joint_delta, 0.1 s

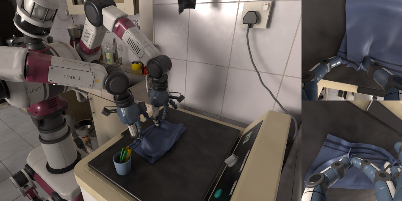R joints 131 7 58 80 -49 -55 -66, 608 60 43, 8 29 -96, -54 82 20, 0, tips 0 -11 145, 23 77 145, 0 6 147, -23 77 145. L joints 151 -11 -4 91 11 -50 94, 604 205 21, 0 4 -100, 13 -99 -4, 35, tips 0 27 145, 23 -102 129, 0 -25 147, -23 -103 129. Torso joints 157. Camera 988 -352 459, -55 70 -46, 80 60 -3

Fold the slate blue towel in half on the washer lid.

R496501503496502494490501t500517492i500500500m500474485r500500499 L501500500499500498500498t500498500i500499500m500502500r500501500
